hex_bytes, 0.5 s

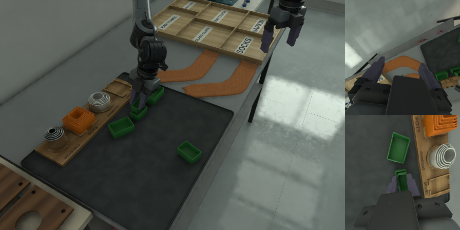R -122 666 728, -30 95 -8, -83 -23 50, 27. L 344 473 797, 0 100 0, -92 0 -39, 94. Base. Camera 744, 0 71 71, 100 0 0

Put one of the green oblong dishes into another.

7FC7C28727F580A800CCF800800800800800800000800800800
